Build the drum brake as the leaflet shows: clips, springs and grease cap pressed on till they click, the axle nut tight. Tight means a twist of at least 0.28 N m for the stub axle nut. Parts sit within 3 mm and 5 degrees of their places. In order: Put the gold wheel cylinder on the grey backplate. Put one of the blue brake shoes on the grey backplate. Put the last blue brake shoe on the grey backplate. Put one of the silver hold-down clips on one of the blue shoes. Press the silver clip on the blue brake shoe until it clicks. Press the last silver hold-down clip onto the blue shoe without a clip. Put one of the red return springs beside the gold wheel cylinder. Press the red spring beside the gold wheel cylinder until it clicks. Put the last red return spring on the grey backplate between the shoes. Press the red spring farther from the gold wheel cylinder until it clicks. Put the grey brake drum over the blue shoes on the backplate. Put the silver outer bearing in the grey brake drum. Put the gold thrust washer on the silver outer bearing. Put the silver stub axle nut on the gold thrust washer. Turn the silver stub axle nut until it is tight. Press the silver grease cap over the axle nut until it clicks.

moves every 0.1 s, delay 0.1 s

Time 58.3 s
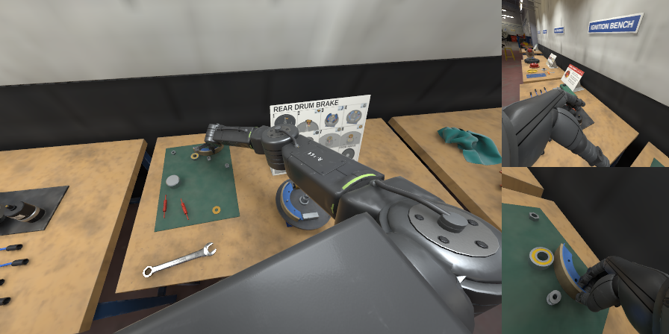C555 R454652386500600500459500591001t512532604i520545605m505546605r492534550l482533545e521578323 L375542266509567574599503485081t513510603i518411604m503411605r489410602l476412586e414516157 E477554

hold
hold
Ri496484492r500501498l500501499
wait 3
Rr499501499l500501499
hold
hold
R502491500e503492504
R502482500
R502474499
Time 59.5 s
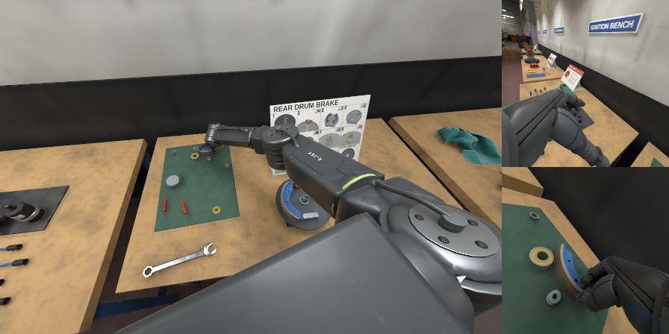C555 R455652386500600500459500591001t512532604i519546605m505546605r491535547l482535542e521578323 L375542266509567574599503485081t513510603i518411604m503411605r489410602l476412586e414516157 E477554

R503469497
R509465494500498500500
R516459491500496500500
R526451486500494501500t506532481i496482491r500501500e550469519
R534444482500492501500e558465517
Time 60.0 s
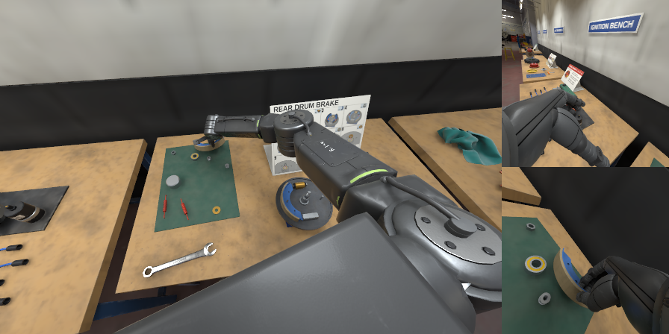C555 R457640384500600501458499591001t512533604i520547605m505546605r491535547l482535542e530571329 L375542266509567574599503485081t513510603i518411604m503411605r489410602l476412586e415516157 E477554

R539439479499491501500e562462512
R541436477499491500500e561462506
R542435477499491500500e558462501
R543436477499490500500
R546441475499488500500
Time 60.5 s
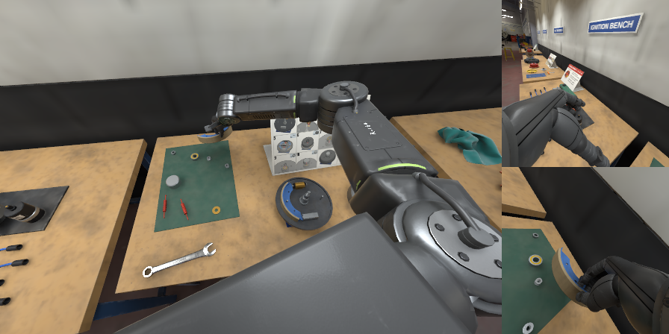C555 R471616377499600501448498585001t513533604i522546605m505546605r491536547l482535542e554556333 L375542266509567574599503485081t513510603i518411604m503411605r489410602l476412586e414516157 E477554

R551448472499484500500i494481490m499482489
R558463468499478499500
R565478466499473499500
R568489464499469500500
R569495463499467500500
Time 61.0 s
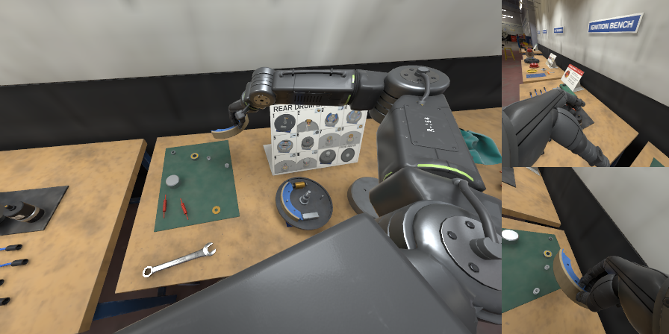C555 R492598366500600501429499570001t513533604i520547605m505546605r491536547l482535542e581547326 L375542266509567574599503485081t513510603i518411604m503411605r489410602l476412586e414516157 E477554

R569497462499467500500
R569498462499467500500
R569499462499466501500
R569498463499466501500
R570499463499466501500
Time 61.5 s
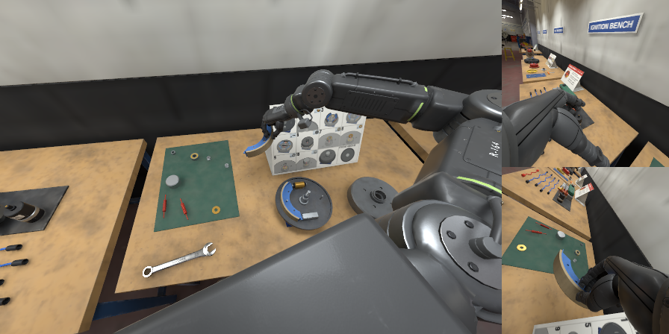C555 R520597351500600501405500532001t513533604i519547605m505546605r491536547l482535542e605549306 L375542266509567574599503485081t513510603i518411604m503411605r489410602l476412586e414516157 E477554

R568499463499467501500
R563502465499468501500
R556507469499471500500
R545512475499478500500
R534518481499486500500
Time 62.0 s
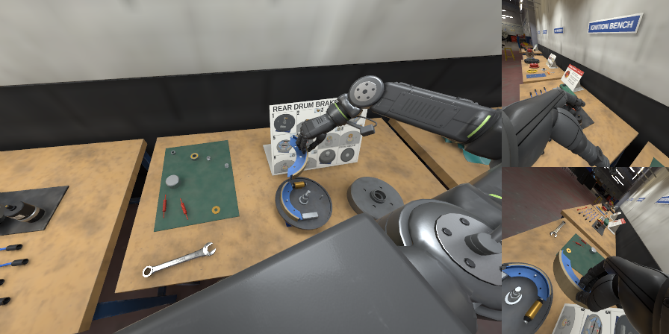C555 R546598337499600501401499488001t513533604i519547605m505546605r491536547l482535542e617549287 L375542266509567574599503485081t513510603i518411604m503411605r489410602l476412586e413516157 E477554

R526523486499491500500
R521527489499494499500
R518528490499495499500
R517530491499496499500e502504494 Le499500500
R516530491500496500500t504531482m499483490
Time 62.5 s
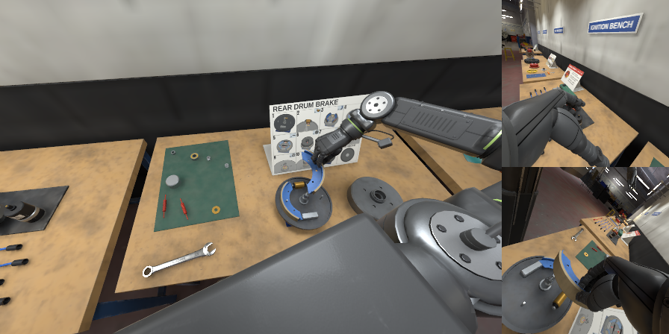C555 R557607331499600499404499473001t513533604i519547605m505546605r491536547l482535542e620549280 L375542266509567574599503485081t513510603i518411604m503411605r489410602l476412586e413516157 E477554

R515530491500496500500
R515530491500496500500
R515530491500496500500
R515530491500496500500
R515529491500496500500
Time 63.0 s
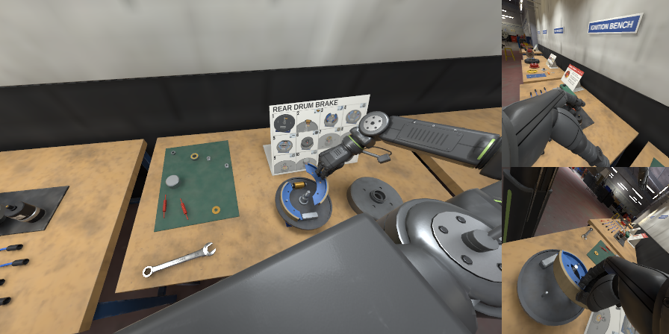C555 R564621328499600499405499468001t513533604i519547605m505546605r491536547l482535542e620551279 L375542266509567574599503485081t513510603i518411604m503411605r489410602l476412586e413516157 E477554

R514527492
R513524492500497499500
R508516494
hold
R501502498
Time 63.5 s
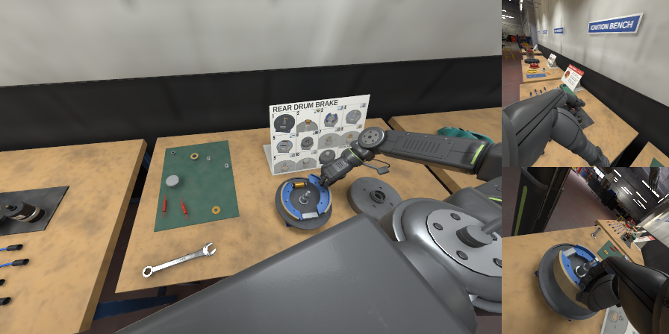C555 R569632325499600499407499464001t513533604i519547605m505546605r491536547l482535542e619551280 L375542266509567574599503485081t513510603i518411604m503411605r489410602l476412586e413516157 E477554

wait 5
R499499500
Rt504531483i496480489
hold
hold
R499500500497500503500
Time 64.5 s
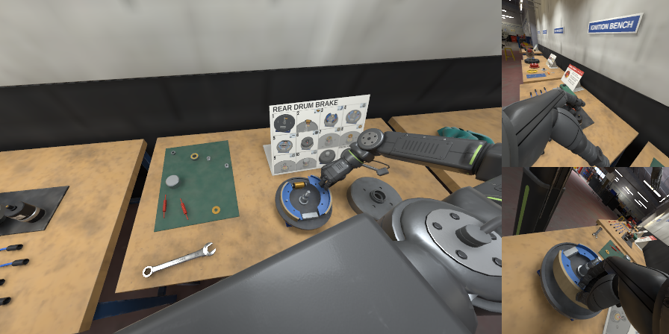C555 R569632324500600499407500463001t513533604i520546605m505546605r491536547l482535542e619551280 L375542266509567574599503485081t513510603i518411604m503411605r489410602l476412586e413516157 E477554

R500502500493499506500
R500503501490499508500
R501504501489499508500
R501504501489499508500
R501504501490499508500
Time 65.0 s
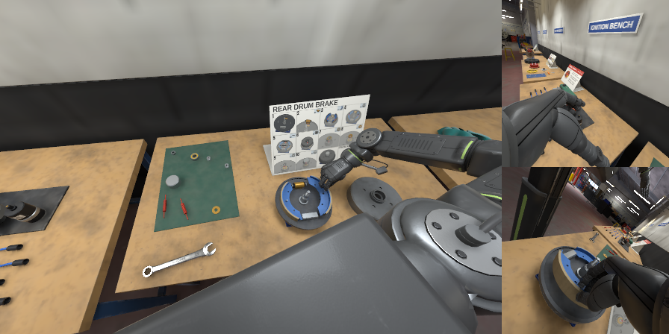C555 R569633324493599490408489463001t513532604i520546605m505546605r491536547l482535542e618552285 L375542266509567574599503485081t513510603i518411604m503411605r489410602l476412586e413516157 E477554

R501502500493499506500
hold
R500499499
hold
hold
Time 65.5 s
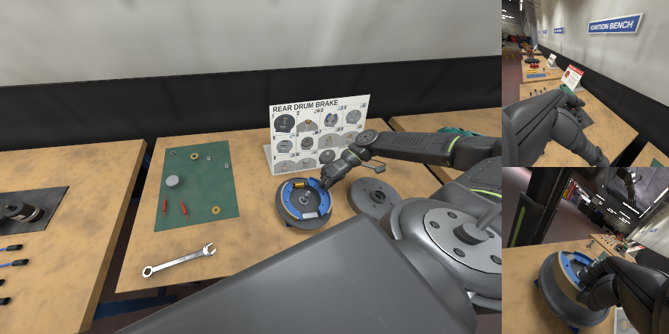C555 R569635324485597481409479463001t513532604i520546605m505546605r491536547l482535542e616553289 L375542266509567574599503485081t513510603i518411604m503411605r489410602l476412586e413516157 E477554

R500502499499501499500
R500505498499502498500
R500507498
R501507499
R501507499
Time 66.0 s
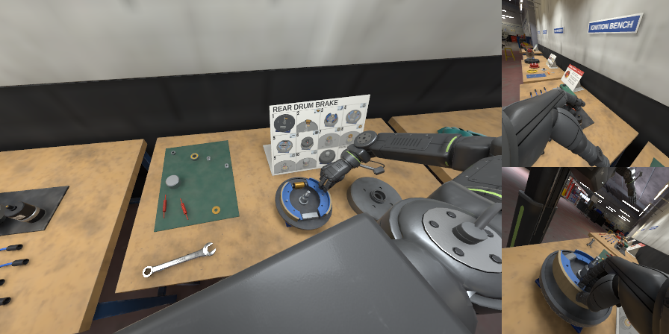C555 R569636324487597480408480465001t513532604i520546605m505546605r491536547l482535542e616553290 L375542266509567574599503485081t513510603i518411604m503411605r489410602l476412586e413516157 E477554

R501507499
R499507499
R499506499t503531483i496480489
hold
hold
